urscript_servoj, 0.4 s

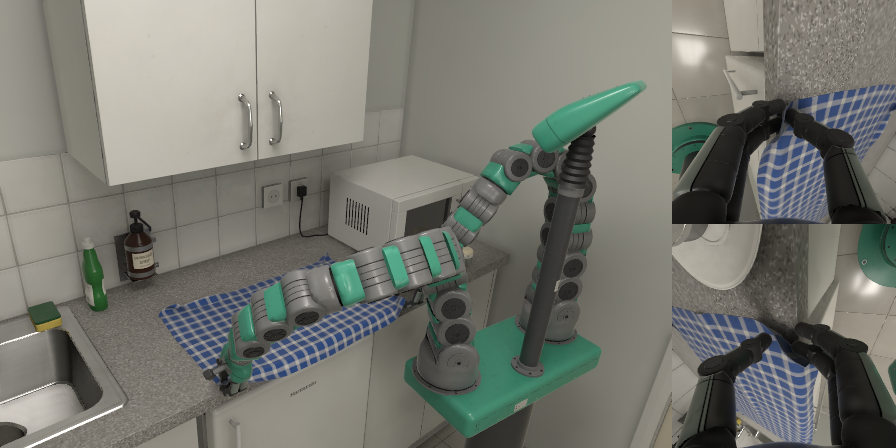R joints -68 1 5 35 -65 10 -64, 317 161 24, 43 19 -88, -89 -6 -45, 23, tips 0 -22 146, 12 19 147, -12 16 147. L joints 61 7 29 22 -28 19 111, 225 773 21, 48 7 -88, 87 12 48, 0, tips 0 8 146, 12 -6 147, -12 -6 147. Camera -706 1106 870, 76 -51 -40, -54 -84 5
servoj([-1.1898, 0.0196, 0.0817, 0.6100, -1.1328, 0.1814, -1.1249]) # right
rq_move(209) # right
set_thumb([0.000, -0.022, 0.146]) # right
set_index([0.012, 0.019, 0.147]) # right
set_middle([-0.012, 0.016, 0.147]) # right
servoj([1.0574, 0.1280, 0.5070, 0.3786, -0.4954, 0.3250, 1.9355]) # left
rq_move(255) # left
set_thumb([0.000, 0.008, 0.146]) # left
set_index([0.012, -0.006, 0.147]) # left
set_middle([-0.012, -0.006, 0.147]) # left

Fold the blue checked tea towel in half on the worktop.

servoj([-1.2016, 0.0199, 0.0724, 0.6129, -1.1262, 0.1772, -1.1078]) # right
rq_move(230) # right
set_thumb([0.000, -0.014, 0.146]) # right
set_index([0.012, 0.020, 0.147]) # right
set_middle([-0.012, 0.008, 0.147]) # right
set_thumb([0.000, 0.002, 0.144]) # left
set_index([0.012, 0.001, 0.146]) # left
set_middle([-0.012, 0.002, 0.145]) # left
